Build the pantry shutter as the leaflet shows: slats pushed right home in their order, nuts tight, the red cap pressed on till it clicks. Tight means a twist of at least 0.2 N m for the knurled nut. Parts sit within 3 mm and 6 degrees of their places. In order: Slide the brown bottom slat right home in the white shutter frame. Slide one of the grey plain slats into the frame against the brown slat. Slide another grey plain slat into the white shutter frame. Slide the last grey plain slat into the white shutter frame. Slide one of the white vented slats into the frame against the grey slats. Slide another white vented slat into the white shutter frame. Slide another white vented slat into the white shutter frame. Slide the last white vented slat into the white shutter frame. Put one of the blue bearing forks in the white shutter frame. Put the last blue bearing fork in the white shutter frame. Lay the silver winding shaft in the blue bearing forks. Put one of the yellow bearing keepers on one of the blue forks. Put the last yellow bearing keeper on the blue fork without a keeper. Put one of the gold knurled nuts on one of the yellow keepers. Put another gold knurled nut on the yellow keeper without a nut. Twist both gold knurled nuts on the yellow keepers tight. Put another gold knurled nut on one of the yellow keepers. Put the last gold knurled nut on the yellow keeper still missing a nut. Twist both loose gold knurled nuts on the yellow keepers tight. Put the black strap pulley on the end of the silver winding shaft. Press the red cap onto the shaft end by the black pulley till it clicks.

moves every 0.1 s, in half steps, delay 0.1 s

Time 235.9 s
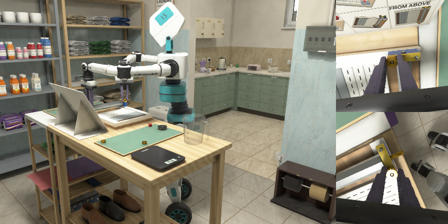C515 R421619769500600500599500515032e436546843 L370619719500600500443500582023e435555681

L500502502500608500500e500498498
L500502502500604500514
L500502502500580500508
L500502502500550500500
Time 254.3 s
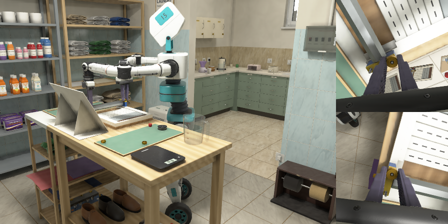C515 R421619769500600500423500436025e435551843 L370619719500600501526501403023e435555680

R500500502500604500500 L500500502500606500500
R500500502500604500500 L500500502500606500500
R500500502500606500500 L500500502500608500500e496496502
R500500502500606500500 L500500502498608500500
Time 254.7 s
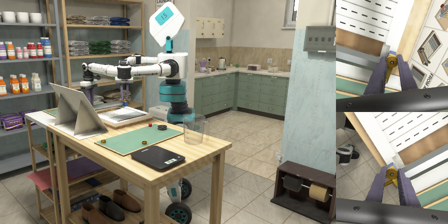C515 R421619769500600500400500500025e435551842 L370619718500600501458501409023e435555681

R500500502500606500500 L500500502498606500500
R500500502500606500500 L500500502500606500500
R502500502500604500500 L500500502500606500500e498498500
R502500502500604500500 L500500502500606500500
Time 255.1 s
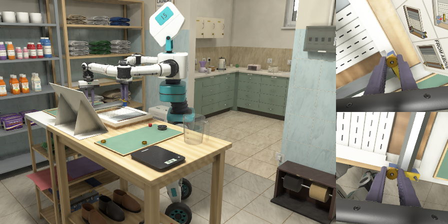C515 R421619769500600500431500572025e435550842 L370619718500600500405500468023e435555681

R502500502500606498500 L500500502500606500500
R502500502500606498500 L500500502500608500500e498496500
R502500502500606500500 L502500502500608500500
R502500500500606500500 L502500502500606500500
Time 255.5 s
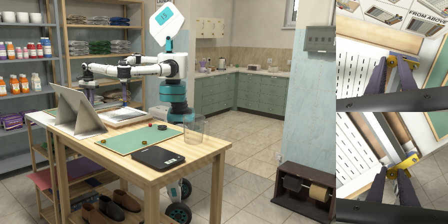C515 R421619769500600500503500600025e435550843 L370619718500600500411500546023e435555681

R502500500500606500500 L502500502500606500500
R502500500500604500500e502486502 L502500502500606500500
R502500500500604500500 L502500502500606500500e498494500
R502500500500600500515 L502500502500602500515
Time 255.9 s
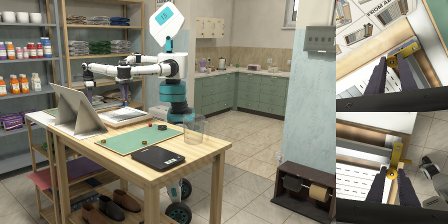C515 R421619769500600500580500560025e436547842 L370619718500600500481500598023e435555681

R502500500500576500506 L502500502500578500508
R500500500500548500500 L502500502500550498500
R500500500500524500500 L502500500500524498500
hold
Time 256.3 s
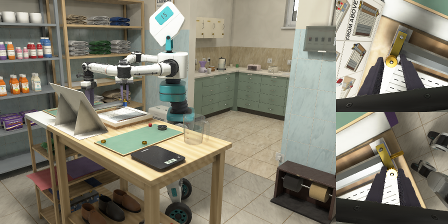C515 R421619769500600500599500515035e436546842 L370619719500600500532500595038e435555681

R500498500
hold
hold
hold
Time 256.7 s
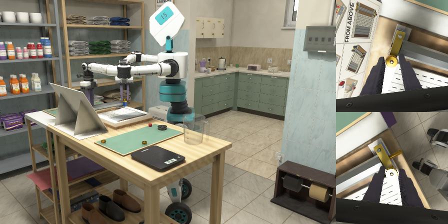C515 R421619769500600500599500513031e436546842 L370619719500600500533500594031e435555681

R500500500500482500500 L500500500500480500500
R500500500500458500500 L500500500500458500500
R500500500500428500500 L500500500498430500500
R500500500500406500500 L500500500498406500500e498496498
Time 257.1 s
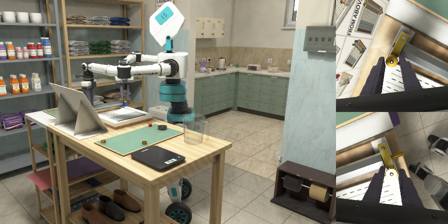C515 R421619769500600500594500535031e436546842 L370619719501600500511500599031e435555681

R500500500500398500500 L498500502500396502500
R500500500500396500500 L500498500500394502500
R500500500500394500500 L500500500500392500500e500498498
R500500500500394500500 L500500500500392500500
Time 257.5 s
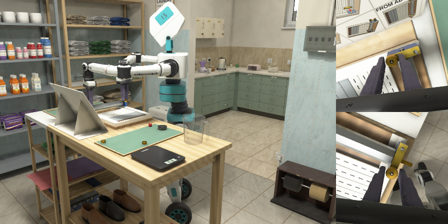C515 R421619769500600500543500590031e436547843 L370619719500600500438500578031e435555681

R500500500500394500500 L500500500500394500500
R500500500500394500500 L500500500500394500500
R500500500500396500500 L500500500500394500500e498498500
R500500500500396500500 L500500500500394500500
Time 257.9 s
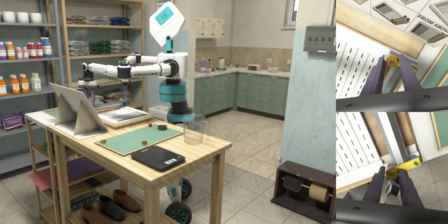C515 R421619769500600500465500594031e436549842 L370619719500600500400500509031e435555681

R500500500500394500500 L500500500500394500500
R500500500500394500500 L500500500500394500500e500498498
R500500500500394500500 L500500500500394500500
R500500500500396500500 L500498500500392500500
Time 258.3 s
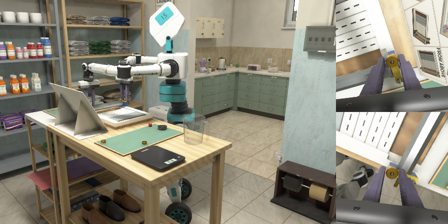C515 R421619769500600500408500540031e435550842 L370619719500600500424500435031e435555681

R500500500500396500500 L500500500502392500500
R500500500500394500500 L500500500500394500500e500496498
R500500500500394500500 L500500500500394500500
R500500500500396500500 L500500502500394500500
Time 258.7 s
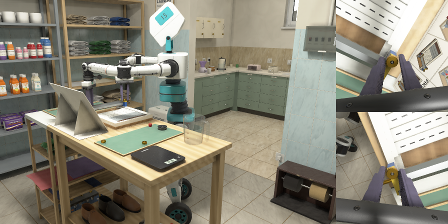C515 R421619769500600500412500453031e435551843 L370619719500600500505500400031e435555681

R498500500500396500500 L500500500500394500500
R498500500500394500500 L500500498500394500500e500496498
R500500500500394500500 L500500500500394500500
R502500500500394500500 L500500500500394500500
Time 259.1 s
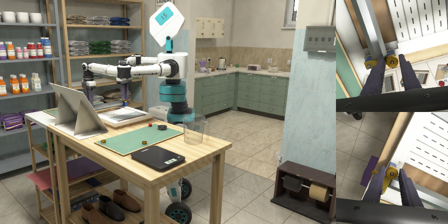C515 R421619769500600500462500407031e435551843 L370619719500600500569500427031e435555681

R500500500500394500500 L500500500500394500500
R500500500500396500500 L500500500500392502500e502498496
R500500500500396500500 L500500500500392502500
R500500500500400502486 L500498500500398500486
